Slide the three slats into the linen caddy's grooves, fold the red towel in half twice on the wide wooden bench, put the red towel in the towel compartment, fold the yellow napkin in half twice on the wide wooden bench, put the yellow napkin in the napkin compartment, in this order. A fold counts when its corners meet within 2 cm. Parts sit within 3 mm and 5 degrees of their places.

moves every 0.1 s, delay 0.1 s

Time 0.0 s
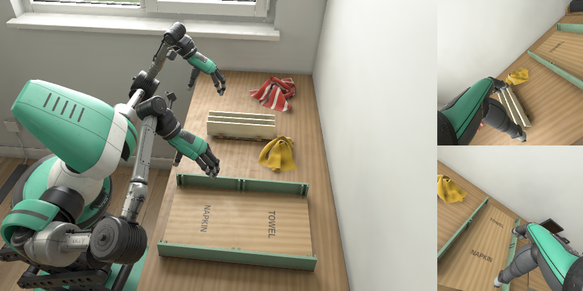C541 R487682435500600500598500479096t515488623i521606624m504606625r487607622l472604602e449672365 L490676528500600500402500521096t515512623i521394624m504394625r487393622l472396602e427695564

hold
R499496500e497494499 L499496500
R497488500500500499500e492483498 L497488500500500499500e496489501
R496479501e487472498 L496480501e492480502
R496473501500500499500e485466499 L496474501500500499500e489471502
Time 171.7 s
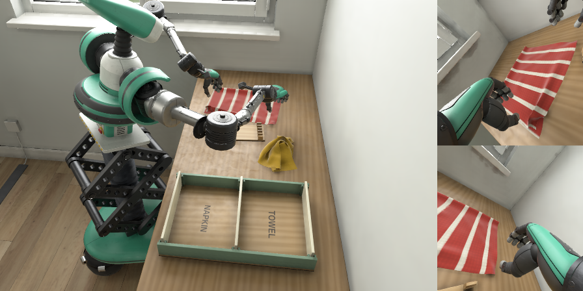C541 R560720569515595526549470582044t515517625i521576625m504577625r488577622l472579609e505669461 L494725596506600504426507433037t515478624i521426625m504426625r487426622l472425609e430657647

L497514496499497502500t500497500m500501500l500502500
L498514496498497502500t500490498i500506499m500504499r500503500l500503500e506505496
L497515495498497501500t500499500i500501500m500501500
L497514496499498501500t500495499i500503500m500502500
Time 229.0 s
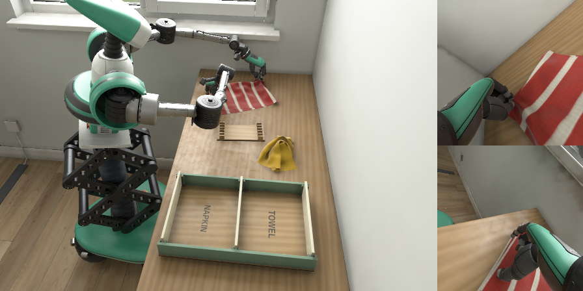C541 R494741606502600498452502588055t515500625i515597625m506544574r490540566l479539559e493685505 L550736648512599499401512511000t516450620i521442626m505454621r487451621l473449610e438677654

hold
Rt501499500i501501500
Ri501500500
Rt501496500i501501500
R500502499
R500502498499501500500t500495499i500502500
R500502497500502500500t500496499i500503500
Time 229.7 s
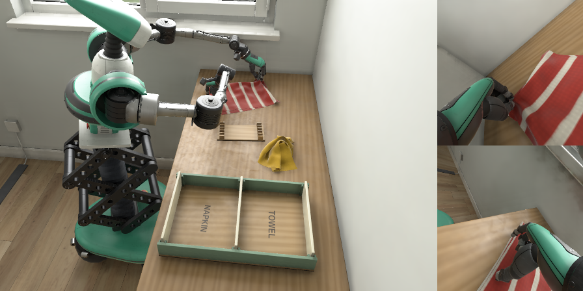C541 R494741606502600498453502588061t515495624i515599625m506544574r490540566l479539559e493685505 L550736649512599499401512511000t516450620i521442626m505454621r487451621l473449610e438677654

R500502497500502500500t500495499i500503500
R500502497t500495500i500503500
R501502498499501500500
R500502498499502500500t500496499i501503499
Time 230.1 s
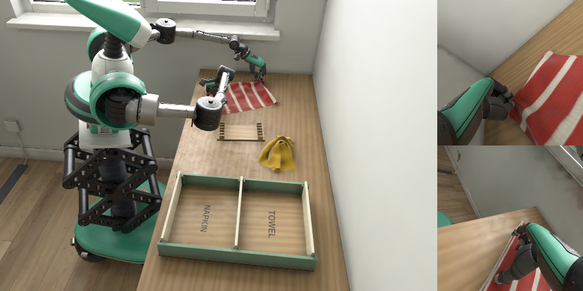C541 R495741605501600499455502589068t515490624i515603625m506544574r490540566l479539559e493685503 L550736648512599499401512511000t516450620i521442626m505454621r487451621l473449610e438677654

R500502497499502500500t500497499i501503499
R500502497499502499500t500497498i501504498
Rt500499500
R500502498499501500500t500501501
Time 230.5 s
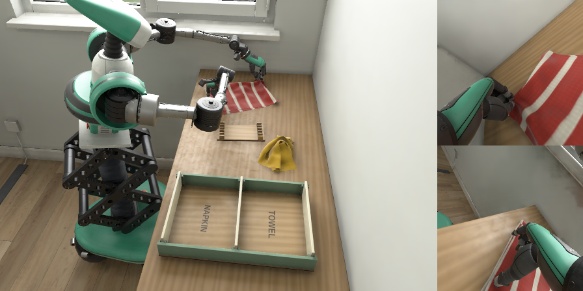C541 R495741604502600499457502590072t515487623i515604624m506544574r490540566l479539559e493685502 L550736649512599499401512511000t516450620i521442626m505454621r487451621l473449610e438677654

Rt500502501
hold
hold
R500500500497500499500t500501500
R499499501496500498500t500505502i500498501e500490507
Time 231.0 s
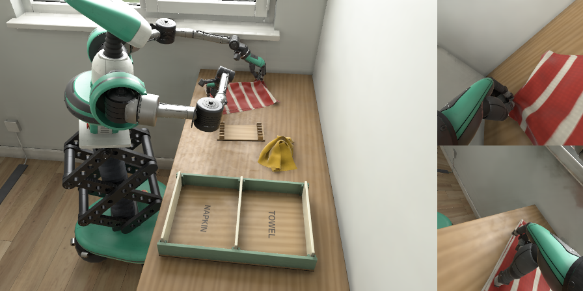C541 R495741604501600497458503591070t515489623i515605624m506544574r490540566l479539559e493684502 L550736648512599499401512511000t516450620i521442626m505454621r487451621l473449610e438677654

R499499502495499497500t500508502i500495501
R499499504495497497500t500517503i500486503m500500497r500500498l500500498
R498500505496498498500t501531502i501470504r500500497
R498501504497499499500t500501499i500494501m500500501r499500500l500500501
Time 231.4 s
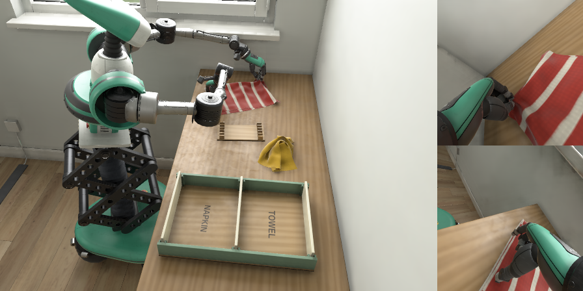C541 R494740605505600493456509589055t515501626i515599625m506544573r490540565l479539558e493681507 L550736648512599499401512511000t516450620i521442626m505454621r487451621l473449610e438677654

R498503503497500499500t500493498i500499499m500500502r500500502
R498503503t500488498i500504498r500500502
R498503504t500499499
R499503503499500500500i500498499
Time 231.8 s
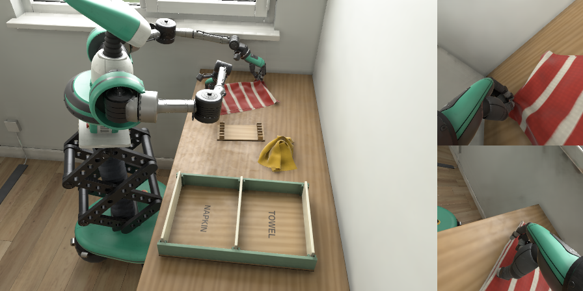C541 R493739607505599491456511589050t516501625i515590626m506544574r490540566l478539560e493681509 L550736648512599499401512511000t516450620i521442626m505454621r487451621l473449610e438677654

R500504500501500501500i500501500
R500505498504500502500t500510500i500491500m500500498r500500498l501500498
R501505498505500502500t500501500i500501500m500500501r500501500l501500500
R501506498505500502500t500504500i501494500m500500499l500500499
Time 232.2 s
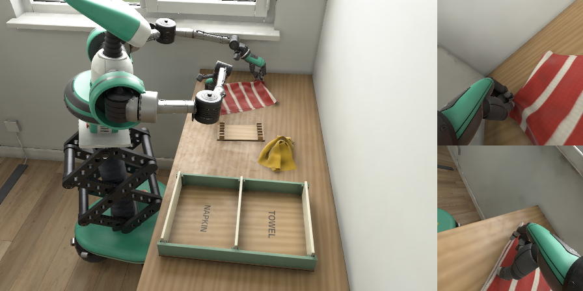C541 R493740607503600496456505589041t515509625i515586626m506544573r490540565l479539559e493683507 L550736648512599499401512511000t516450620i521442626m505454621r487451621l473449610e438677654

R501505498503500502500t499497500i500502500m500500501r500500501l500500501
Ri500502500
Rt500497500i500503500
Ri500503500
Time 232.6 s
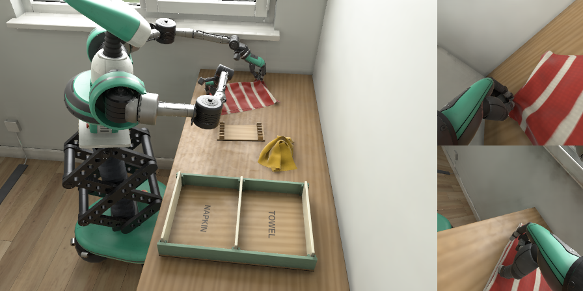C541 R493741607501600499456501590043t515507625i515587625m506544574r490540566l479539560e493684505 L550736649512599499401512511000t516450620i521442626m505454621r487451621l473449610e438677654

R501504499t500496500
Rt500495500i500503500
Rt500494499i500504499
R500504498500501500500t500494499i500505499
R501504497t500492499i500507499
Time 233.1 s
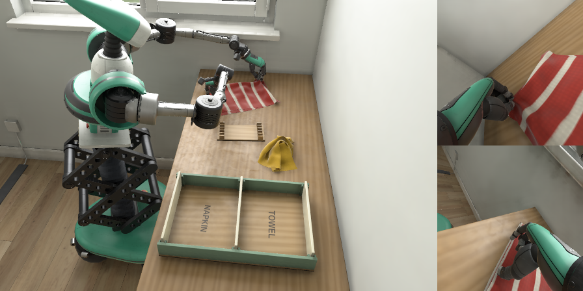C541 R493741607501600499456501590047t515504624i515589625m506544574r490540566l479539560e493685505 L550736649512599499401512511000t516450620i521442626m505454621r487451621l473449610e438677654

R501504497500501500500t500496500i500504500
R501503497t501491500i501509500
R501503497500501500500t501496500i501505500
R500503497500502500500t501491499i501510499
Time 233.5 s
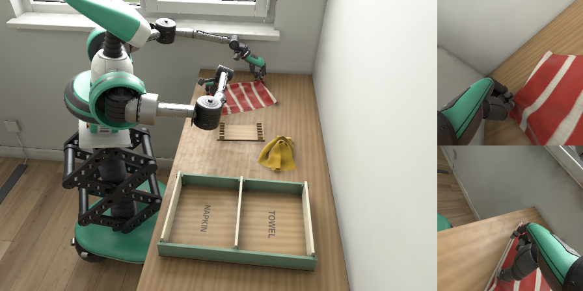C541 R494741606501600500458501591056t515498624i516595625m506544574r490540566l479539560e493685503 L550736648512599499401512511000t516450620i521442626m505454621r487451621l473449610e438677654

R500503497
R500503497499501500500t501492499i500510499
R500503498t501494499
R500503499499501500500
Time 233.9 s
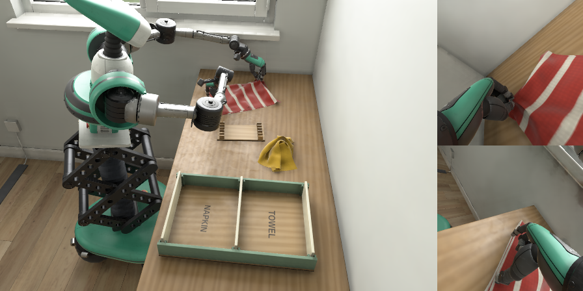C541 R494741605501600499459501591067t515491623i515603624m506544574r490540566l479539560e493685502 L550736648512599499401512511000t516450620i521442626m505454621r487451621l473449610e438677654

Rt500499500i500501500
Rt500505502i500497501
Rt500511502i500491502m500500499r500500498l500500499
Rt500519503i500483504m500500497r500500497l500500497
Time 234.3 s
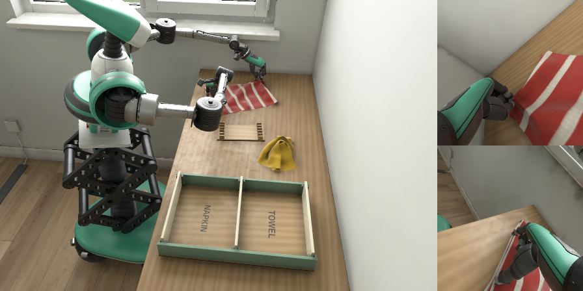C541 R494741605501600499459501591065t515493624i515602625m506544574r490540566l479539560e493684502 L550736648512599499401512511000t516450620i521442626m505454621r487451621l473449610e438677654

R500503499t501527502i501474504
Rt501524501i501476503m500500497r500500497l501501497
Rt501516500i501483501m500500497r500500497l501501498
Rt500505500i500492500m500500497l501501498
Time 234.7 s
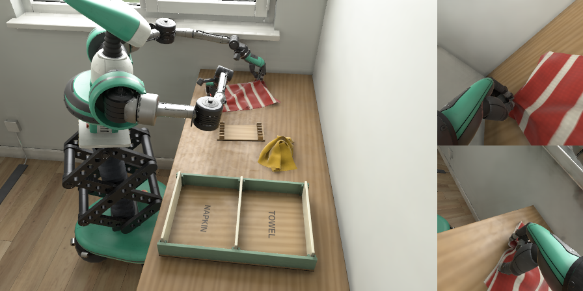C541 R494740605501600500459501591032t515516626i515582629m506544570r490540562l479540556e493684502 L550736648512599499401512511000t516450620i521442626m505454621r487451621l473449610e438677654

Rt500498499i500500499m500500497r500500497l500500498
Rt500494499i500504498m500500497l500500498
Rt500493499i500506498m500500497r500500497l500500498
Rt500499499i500499498m500500497r500501498l500501498
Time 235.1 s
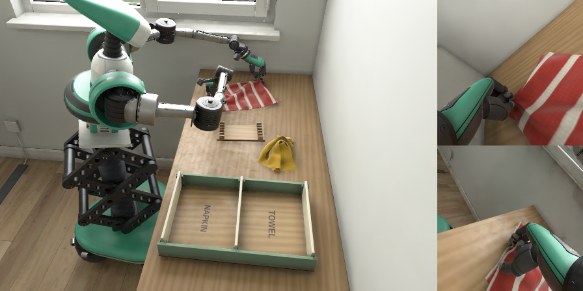C541 R494740605501600500459501591034t515514625i515583627m506544566r490540559l479540553e493684502 L550736648512599499401512511000t516450620i521442626m505454621r487451621l473449610e438677654

Rm500501499l500501499
Rm500500501r499501501l500500501
Rt500502500i500497500m500500503r499501502l500499502
Rm500499504r500500503l500499503
Rt500501500i500498500m500500504r500500503l501499503
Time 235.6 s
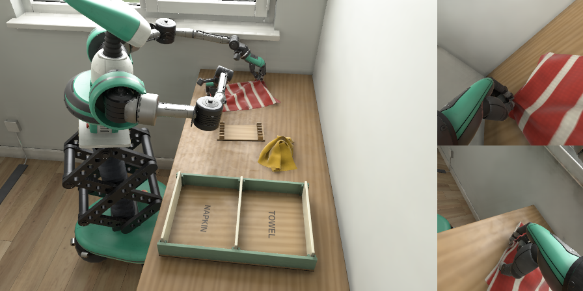C541 R494740605501600499459501591034t515514624i515583625m506544568r490541560l478540554e493684502 L550736648512599499401512511000t516450620i521442626m505454621r487451621l473449610e438677654

Rm500500503r500499503
Rm500500502l501500502
Rm500500502r500500502
Ri500499500l500500501
R501504499r500500501
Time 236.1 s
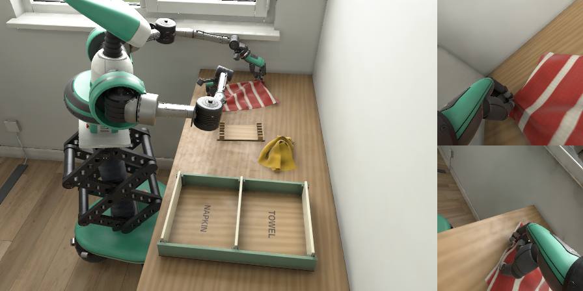C541 R494740605501600499459502591035t515514624i515583625m506544572r490541564l479540558e493684502 L550736648512599499401512511000t516450620i521442626m505454621r487451621l473449610e438677654

R501503499t500499500m500500501r500500501l500500501
R500502499t500496500i500501500m500500502r500500502l500500502
Rt500491500i500505500m500500502
Rt500491500i500506500
Rt501491500i501506500m500500501
Rt501494500i501505500
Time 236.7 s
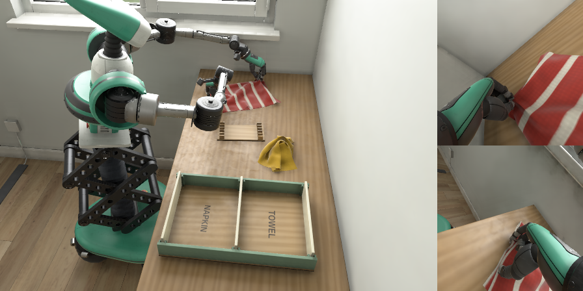C541 R494741605501600499459501591046t515505624i515588625m506544574r490541566l479540559e493684502 L550736648512599499401512511000t516450620i521442626m505454621r487451621l473449610e438677654

hold
Rt500494500i500506500
Ri500506500
Rt500494499i500507499
R500501500500500500500t500495499i500506499
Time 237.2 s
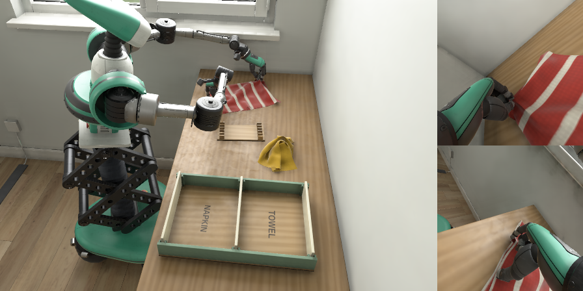C541 R494741605501600499459501591056t515498624i515595625m506543574r490541566l479540559e493684502 L550736648512599499401512511000t516450620i521442626m505454621r487451621l473449610e438677654

Rt500493499i500508499
R501501500
R501500500
Ri500500501
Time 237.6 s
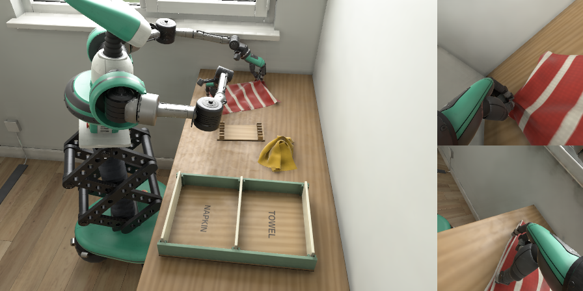C541 R494741605501600499459501591066t515492623i515603624m506543574r490541566l479540559e493684502 L550736649512599499401512511000t516450620i521442626m505454621r487451621l473449610e438677654

Rt500500501i500498501
Rt500501501i500497501
Rt500508502i500493502
R500497499t500518502i500485503m500500497r500500498l500500498
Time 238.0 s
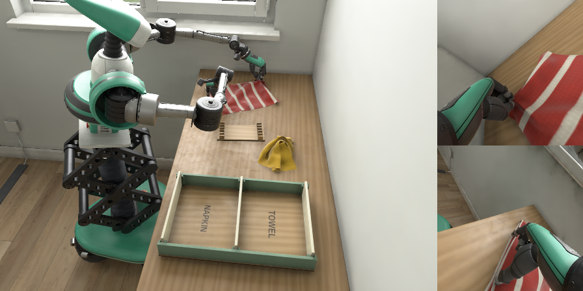C541 R494741605501600499459501591063t515493624i515599626m506543574r490541566l479540559e493684502 L550736649512599499401512511000t516450620i521442626m505454621r487451621l473449610e438677654

R500493499t501529501i501474502r500500497
R499489500t501527500i501474501m500500497l501500497
R499487500t501515500i501486500m500500498r500500498
R500488500t500497500i500504500m500500499r500500499l501500500
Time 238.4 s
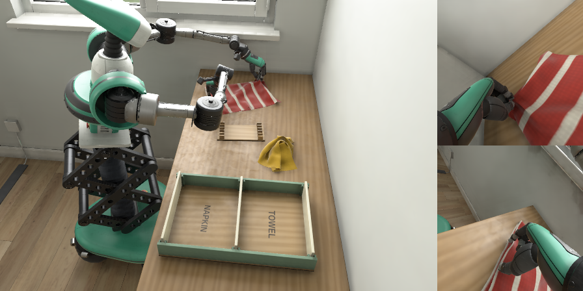C541 R494737605501600499459501591023t516520626i516573628m506544571r490541563l479540557e494683501 L550736649512599499401512511000t516450620i521442626m505454621r487451621l473449610e438677654

R500491500t499479500i499521499m500500502r500500502l500500502e502493500
R500495500t499472498i499527497r500499503
R500498500t499477498i499521497m500500504
Rm500500502r500500502l500500501
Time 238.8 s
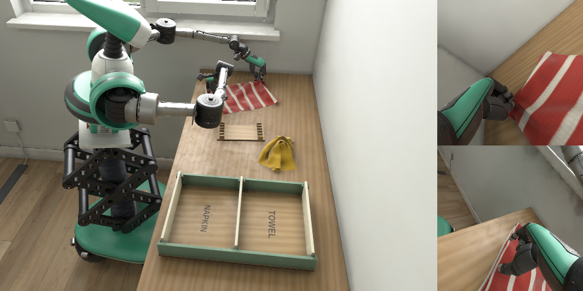C541 R494734605501600499459501591059t515497625i515598626m506543573r490540565l479540558e494681501 L550736649512599499401512511000t516450620i521442626m505454621r487451621l473449610e438677654

Rt500495499
Rt501500500i500499500
R500500499500501500500 L500500500
R501500498501503500500t500504500i500498500
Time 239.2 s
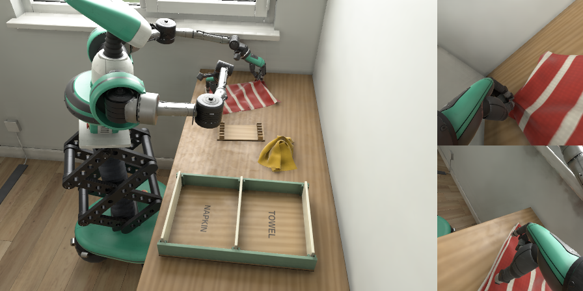C541 R494734604501600499460501592064t515493624i515600625m506543574r490540566l479540559e494681501 L550736649512599499401512511000t516450620i521442626m505454621r487451621l473449610e438677654

R503500495501506500500t500504501i500497501
R503501492501508501500t500513502i500487502m500500498r500500498l500500499
R504500491502509501500t500504500i500495500m500500501r500499500l500499501
R504501490502510500500t500505499i500496499m500500501r500500501
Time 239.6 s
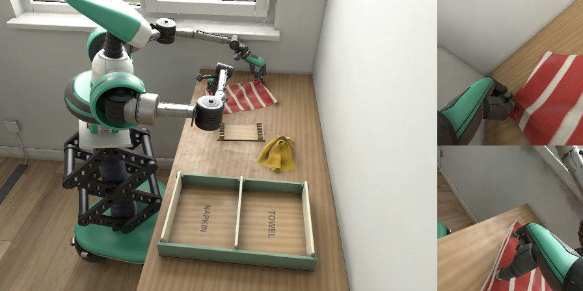C541 R496734601500600502472498596050t515502626i515591627m506543574r490540565l479539559e494681496 L550736649512599499401512511000t516450620i521442626m505454621r487451621l473449610e438677654

R504501489502511500500t500501499i500500499m500500501r500500501l500500501
R504501489503511500500t500509500i501491500m500500498r500501498l500501498
R504500489503511501500t500501500i500499500m500500499r500500499l500501500
R504500489502511501500t500505500i500496500
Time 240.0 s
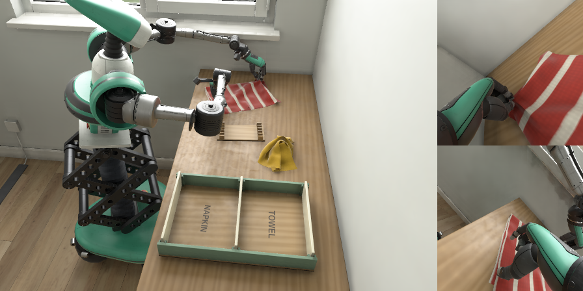C541 R497735597500600505489495599044t515506625i515587626m506543573r490540565l479540559e494680488 L550736649512599499401512511000t516450620i521442626m505454621r487451621l473449610e438677654

R505501490502511500500t500507499i500493499m500500501r500500501l500499501e498494485
R505501491502511500500t500506500i500492500m500501500r499500500l500500499
R504503492502510500500t501521498i502479498m500500497r500500498l500500497
R502507493502508500500t500501500i500499500m500500501r500500501l501500500
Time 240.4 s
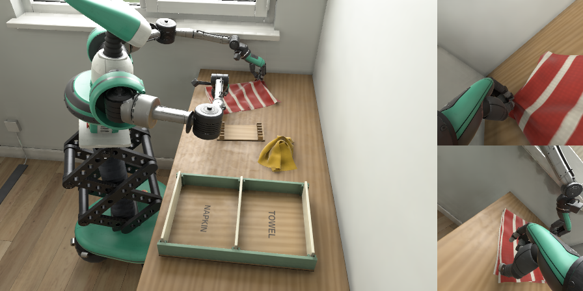C541 R499736593501600508504492600023t516519624i516572625m506544572r490540564l479539558e493679482 L550736649512599499401512511000t516450620i521442626m505454621r487451621l473449610e438677654

R501505497502505500500t499502500i499499500l500500501
R501503498t499496500m500500502
hold
hold
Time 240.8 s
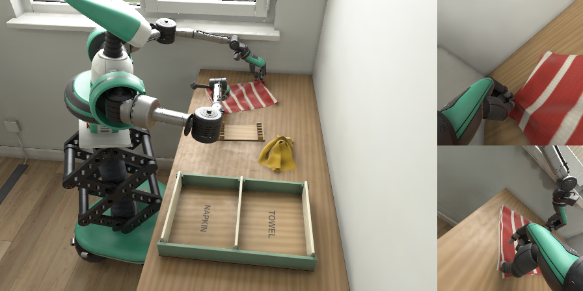C541 R500737592501600510507490599027t515517624i515576626m506544574r490540566l478539560e493680480 L550736649512599499401512511000t516450620i521442626m505454621r487451621l473449610e438677654

hold
R500501500
R500502500
R499504500
R500505500
R500505500
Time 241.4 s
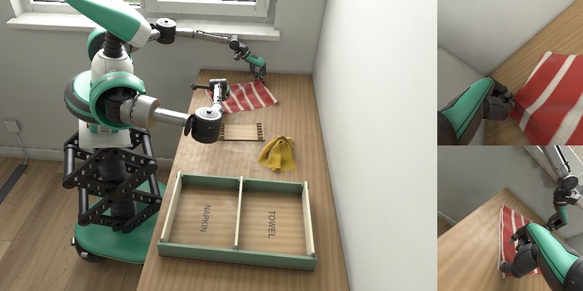C541 R500739592501600510507490599027t515517624i515576626m506544574r490540566l478539560e493680480 L550736649512599499401512511000t516450620i521442626m505454621r487451621l473449610e438677654

R500505500
R500504500
R500504500
hold
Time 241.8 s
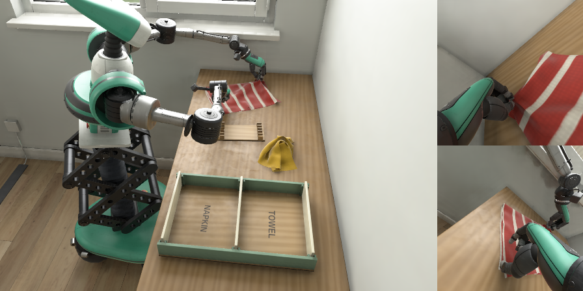C541 R500740593501600510507490599028t515517624i515576626m506544574r490540566l478539560e493681481 L550736649512599499401512511000t516450620i521442626m505454621r487451621l473449610e438677654

R500504500t500499501i500502500
R499504501500498500500t500498501
R499504501500495500500t500497501i500502500
R499504502500494500500t501497501i500502500
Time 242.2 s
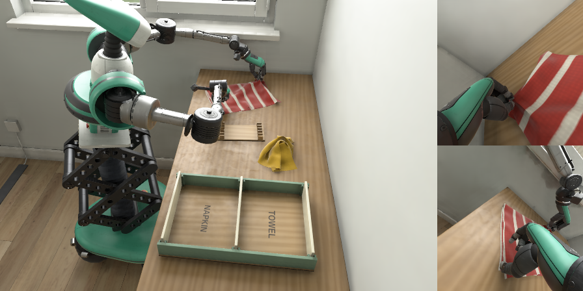C541 R500740593501600509504491600030t514515625i515578626m506544574r490540566l478539560e493681482 L550736649512599499401512511000t516450620i521442626m505454621r487451621l473449610e438677654

R499505502500494500500t501496500i500502500
R499505502500494501500t500496500i500503500
R498505501500494501500t500496500
R498504501500494500500t501495500i500503500
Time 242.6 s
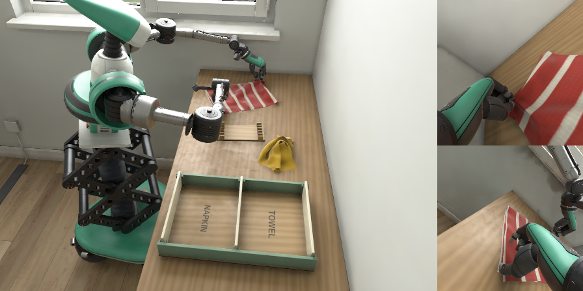C541 R499740594500600508494492599036t515511625i515581626m506544574r490540566l478539560e493682483 L550736649512599499401512511000t516450620i521442626m505454621r487451621l473449610e438677654

R498505501500494500500
hold
Rt501497500
hold
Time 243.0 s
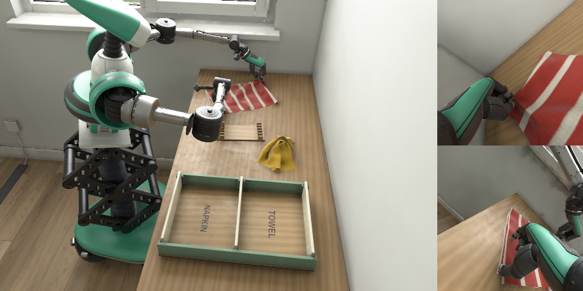C541 R498740595500600508490492599038t515509624i515583626m506544574r490540566l478539560e493682485 L550736649512599499401512511000t516450620i521442626m505454621r487451621l473449610e438677654

hold
R499505499498500500500e501497502
R499505499496500500500t500498500
R499505499496500500500
R500505499498500500500t501498500
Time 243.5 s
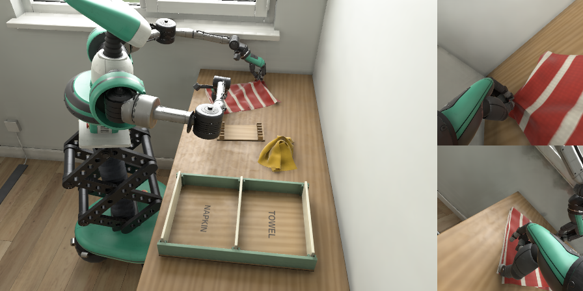C541 R498740595500600502490498599038t514510624i515583626m506544574r490540566l478539560e494680487 L550736649512599499401512511000t516450620i521442626m505454621r487451621l473449610e438677654

R500504499499500500500
Rt501496500i500502500
R500504500500499500500i500503500
R499504500500497500500t502494500i501504500
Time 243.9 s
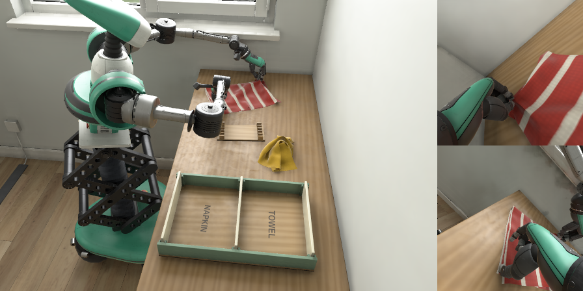C541 R498741595501600502489498599039t515509624i515584626m506544574r490540566l478539560e494680488 L550736649512599499401512511000t516450620i521442626m505454621r487451621l473449610e438677654

R498504500500497500500i501505499
R498504501500497501500t501494500i501505499
R498504501500496501500t501494500i500505500
R498504501500496500500t501494500i500504500
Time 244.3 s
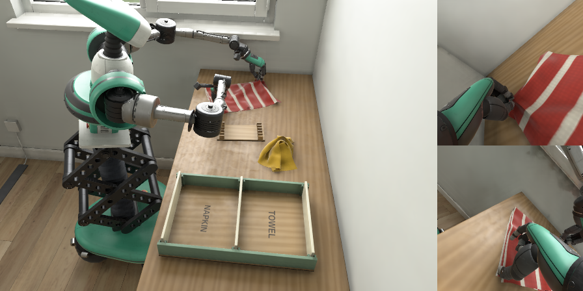C541 R498741595500600501484499599046t515505624i515589625m506544574r490540566l478539560e494681489 L550736649512599499401512511000t516450620i521442626m505454621r487451621l473449610e438677654

R498504500501497500500t501493500i500505500
R498504500501497500500
Ri500503500
hold
